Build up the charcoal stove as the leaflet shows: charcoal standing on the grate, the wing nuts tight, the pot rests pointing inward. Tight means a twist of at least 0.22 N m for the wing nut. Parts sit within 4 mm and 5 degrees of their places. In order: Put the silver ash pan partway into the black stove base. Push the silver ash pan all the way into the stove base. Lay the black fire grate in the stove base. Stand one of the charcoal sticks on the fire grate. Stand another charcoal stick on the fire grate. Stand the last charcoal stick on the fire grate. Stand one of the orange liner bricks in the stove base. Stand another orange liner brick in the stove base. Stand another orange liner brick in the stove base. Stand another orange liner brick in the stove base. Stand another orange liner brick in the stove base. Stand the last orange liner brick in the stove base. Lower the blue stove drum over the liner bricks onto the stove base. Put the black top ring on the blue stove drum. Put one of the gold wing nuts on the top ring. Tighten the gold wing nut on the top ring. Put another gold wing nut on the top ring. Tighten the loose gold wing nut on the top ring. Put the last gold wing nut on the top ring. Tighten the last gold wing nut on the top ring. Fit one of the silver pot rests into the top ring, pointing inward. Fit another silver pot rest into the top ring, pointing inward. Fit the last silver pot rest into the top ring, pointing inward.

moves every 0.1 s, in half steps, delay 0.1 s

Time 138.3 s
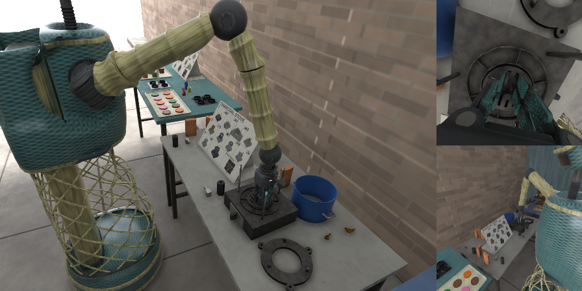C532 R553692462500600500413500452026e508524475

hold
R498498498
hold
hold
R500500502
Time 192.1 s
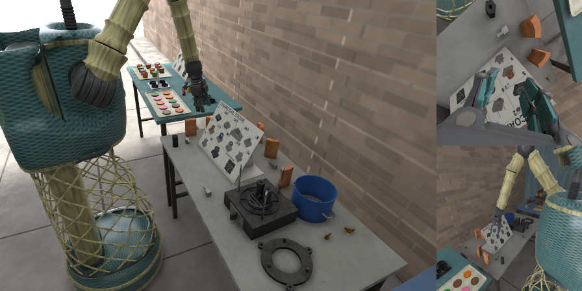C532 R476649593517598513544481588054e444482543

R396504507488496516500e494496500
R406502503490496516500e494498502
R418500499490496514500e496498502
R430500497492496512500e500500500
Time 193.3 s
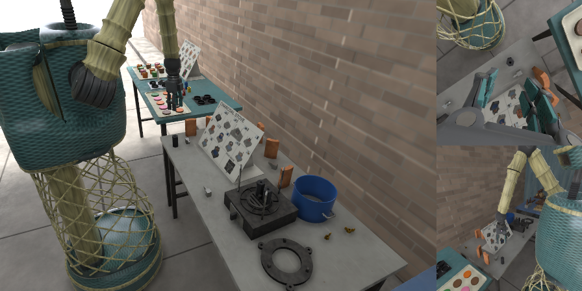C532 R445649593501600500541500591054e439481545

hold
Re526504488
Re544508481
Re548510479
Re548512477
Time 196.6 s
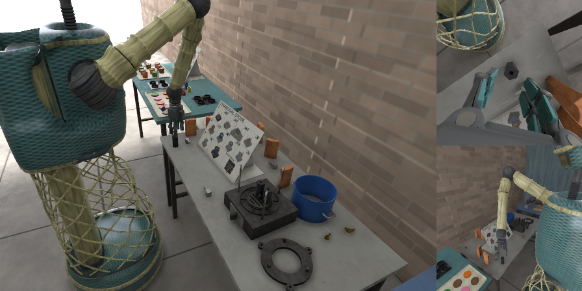C532 R445688593500600500542500591054e478520556

R498552498e504546530
R498544500e528550506
R500532500e534546492
R502520500e528534490
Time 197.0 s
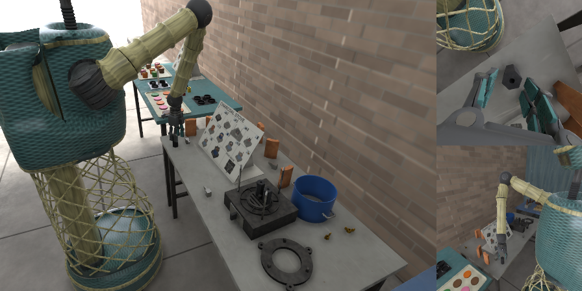C532 R445699593500600500542500591054e480530561

R500510502e518518492
Re506506498
hold
R500498500500500500465
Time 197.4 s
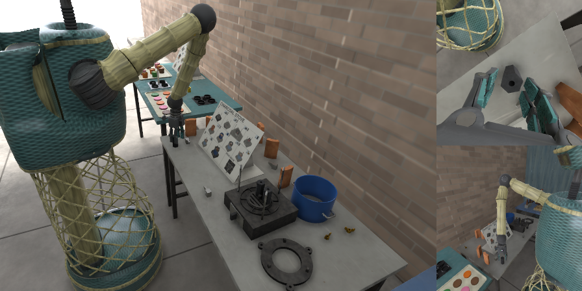C532 R445701593500600500542500591054e484535560

hold
hold
hold
hold
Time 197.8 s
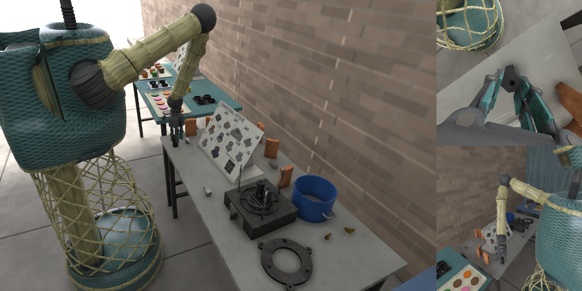C532 R445701593500600500542500591031e484535560

hold
R502482496500502500500
R506464490500504500500
R520450472500512500500
R535448450500524500500
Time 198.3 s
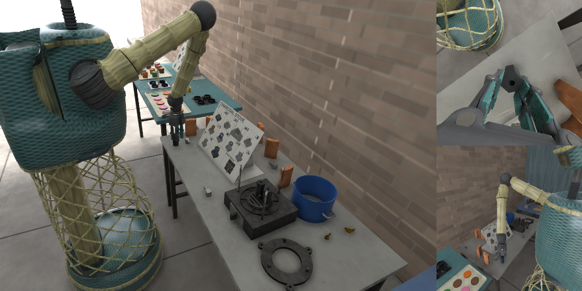C532 R446696591500600500544500590031e484528555

R551448433500534502500e529448414
R561452419500538500500e535452400
R565454411498542500500e534452390
R563454409498544500500e526452390
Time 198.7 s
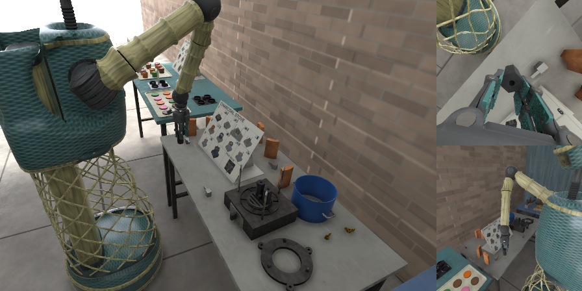C532 R456686578500600501563500577031e489519540

R565452411498542500500e518450386
R567452411498542500500e512452382
R565454409498544500500e504456380
R565454407498544500500e498458376
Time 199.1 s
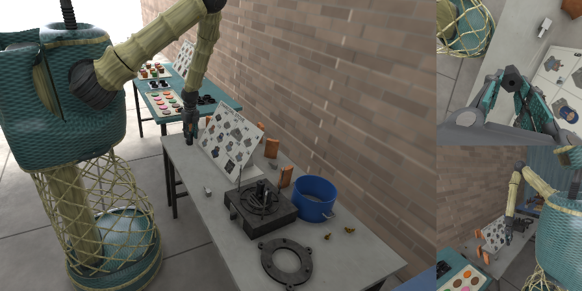C532 R472674556499600500587500549031e494506507

R565454411498542498500e494462372
R565452411498542498500
R567450409498544500500
R567450411498544500500e474478364
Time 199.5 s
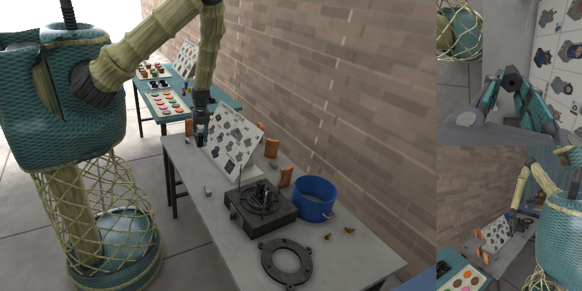C532 R487664536500600500598500519031e491499477

R567452411498542500500e470484366
R567454411498542500500e462488373
R569454409498544498500e456490383
R569452409498544498500e451490393
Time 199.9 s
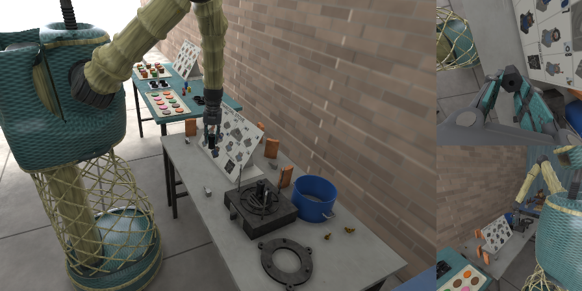C532 R501654516499600501599501486031e483496447

R569450409498542500500e449492405
R567452411496542500500e449494419
R567456411496544500500e453494433
R569460407498546498500e455494441
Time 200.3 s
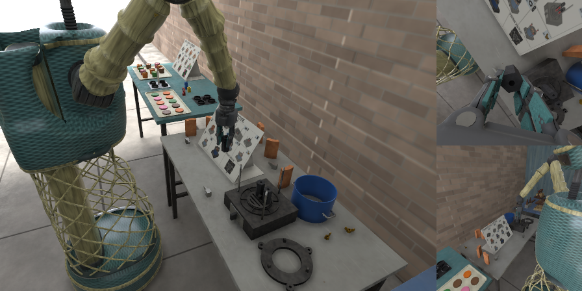C532 R516644496499600501589501455031e472496426

R569474405498544498500e467500454
R571490403496544500500e482508468
R571512405498546500500e500516480
R565534413498542498500e516522490
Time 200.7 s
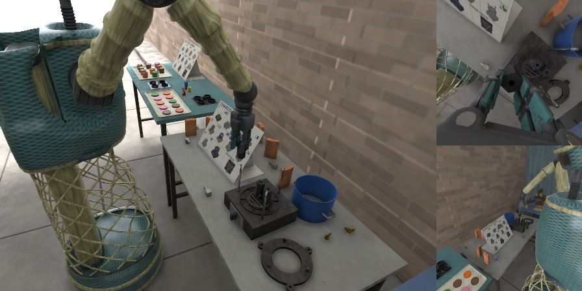C532 R529639478499600501572501431031e468497418

R553556431498532498500e532530498
R537568451498524498500e542536509
R524566466498516498500e540532513
R516556478498510498500e534528510
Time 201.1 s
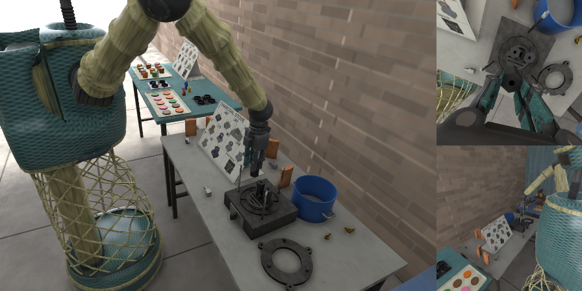C532 R540651463499600501552501415031e473504416

R510538488
R506522496
R500510500
R498504502500502500500
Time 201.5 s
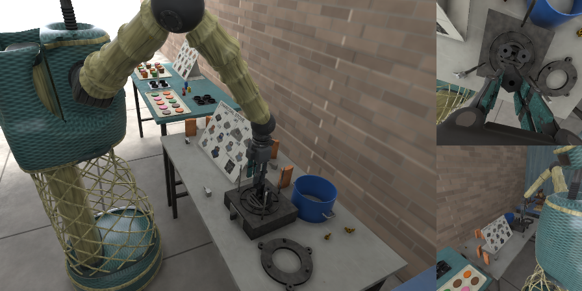C532 R543661459500600500548500412031e479509418

hold
hold
R500498500
hold
hold
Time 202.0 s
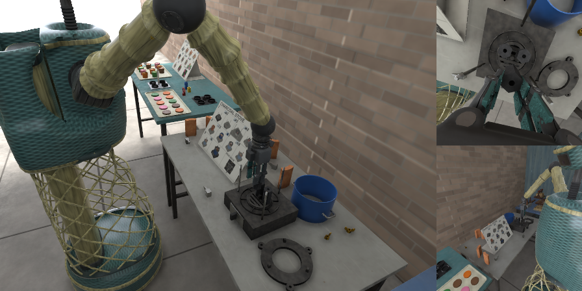C532 R543661459500600500547500412031e480510418

R498518502
R496540504
R496558502e534530514
R498564498e536536513
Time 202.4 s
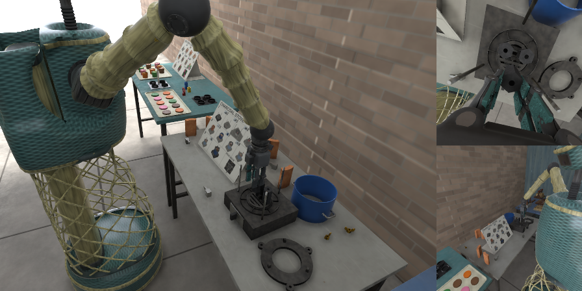C532 R542667460500600500547500412031e482512419

R498556498e532534512
R500542500e524524510
R498526502e516516508
R498516504
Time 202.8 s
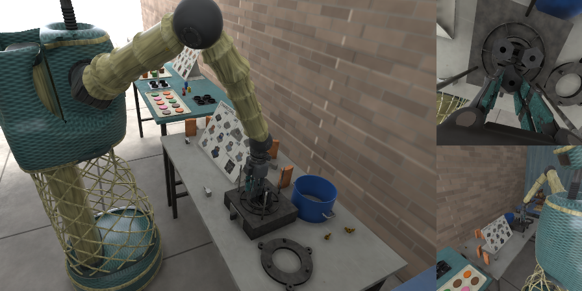C532 R542678459500600500547500412031e489518422

R498510502
R500508502
R500506502
hold
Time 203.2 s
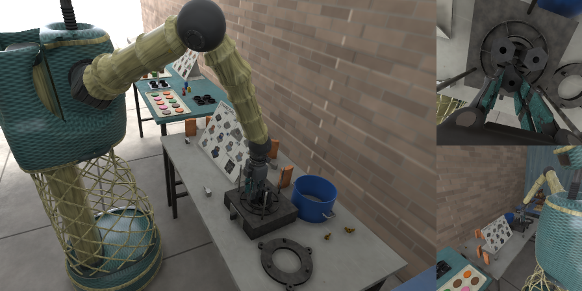C532 R542681460500600500547500412031e491520423

R498502502
hold
hold
R498502500500500500514
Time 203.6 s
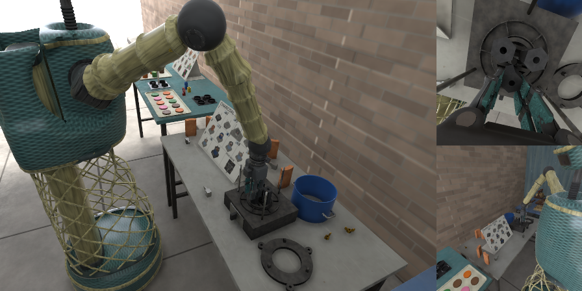C532 R542681460500600500547500412031e492520424

R498502500500500500511
hold
R500498502
hold
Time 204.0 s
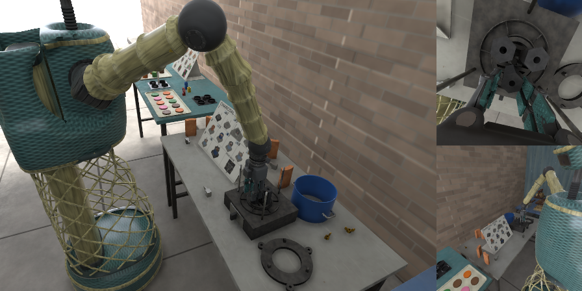C532 R542681460500600500547500412042e492520424

hold
hold
R498482502
R500460504500500500505
R508438512500502500500e472470486
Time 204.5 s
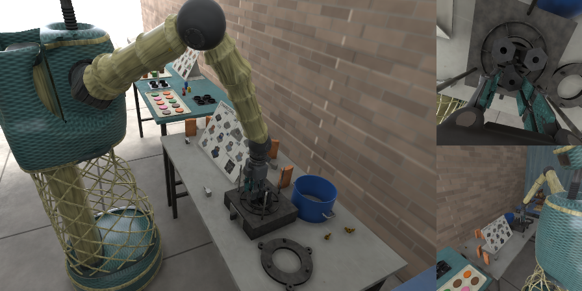C532 R542679460500600500547500412042e491520424

R518428524500504500500e474470492
R539434553500508500500e494476520
R557444579500512500500e515486546
R563452589500516500500e525492558
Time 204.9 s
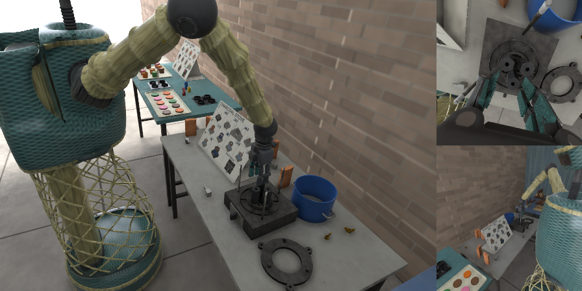C532 R550663471500600500542500409047e488512427

R563456591500516500500e529496562
R559466593500516500500e535502570
R559476601500516500500e537506579
R559490607500516500500e541514585
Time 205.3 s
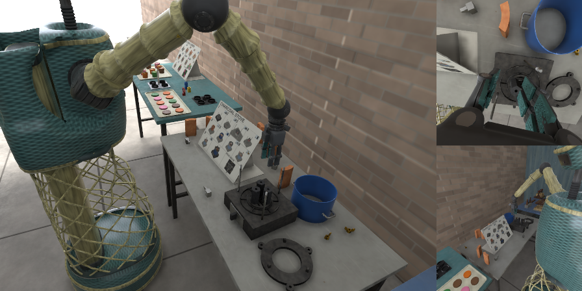C532 R562656488500600500532500405047e493512438

R556500611500516498500e541520591
R550504611500516498500
R544506609502516498500
R540512609502516498500
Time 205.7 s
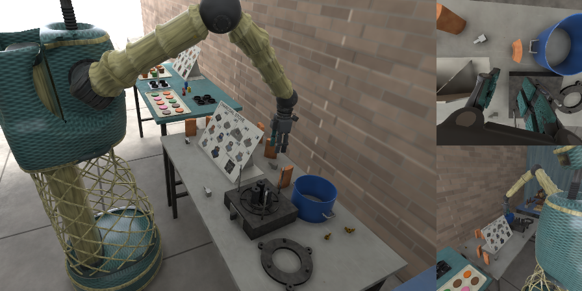C532 R575656515500600499518499402047e504517464

R540520609502516498500
R538524609500516498500e527542590
R534526610500516498500
R528526610502516498500
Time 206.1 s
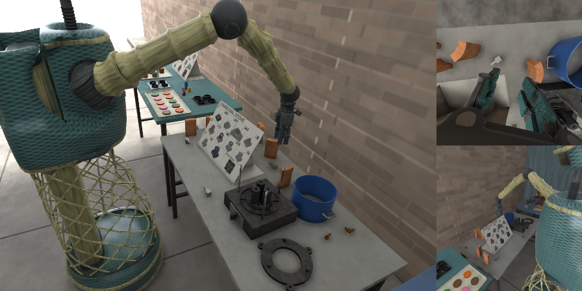C532 R583662540499600499506499400047e510527485

R526526610502516498500
R521522600500516498500
R517522592500514498500
R513522576502510498500e505540556
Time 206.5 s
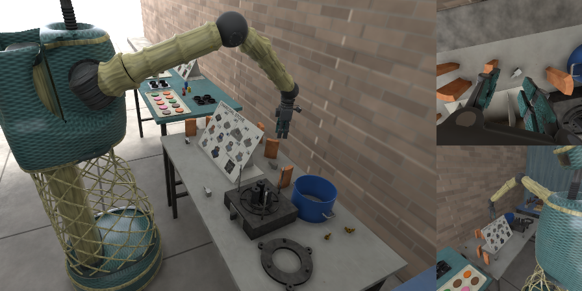C532 R588667562499600499494499400047e512537504

R509522556500508498500e505538540
R506518532e504526526
R502514520502502498500e502514516
R502506508
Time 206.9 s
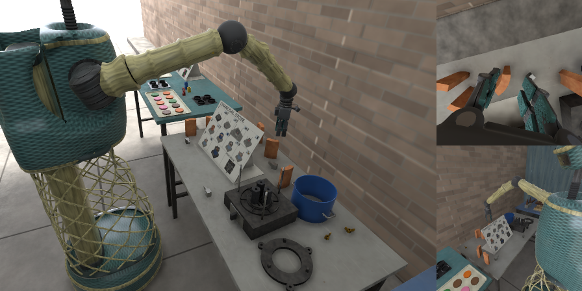C532 R589671571500600499490499400047e513543510

R500502502
R500500500500500500500
hold
hold
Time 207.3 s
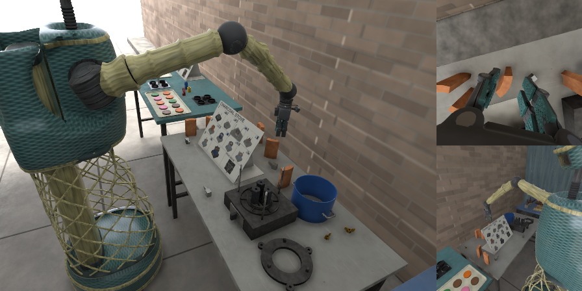C532 R590672572500600500490500401047e513543511

hold
R496514498
R496530498500502500500
R496548500
R496556502
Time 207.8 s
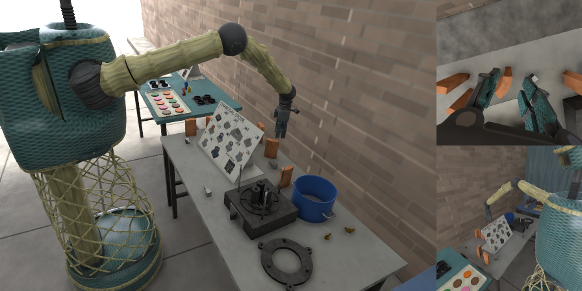C532 R589675571500600500489500401047e513545512

R496552502
R498542502
R500530500
R498522502
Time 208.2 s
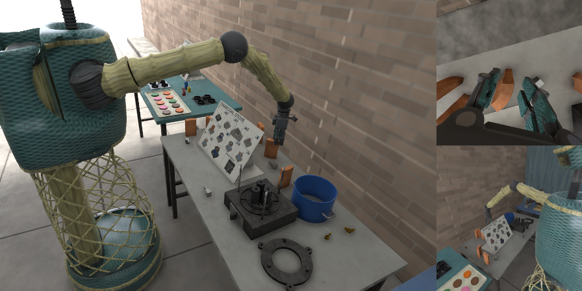C532 R589686572500600500489500401047e515553515

hold
hold
R500498500
R500500500500500500463
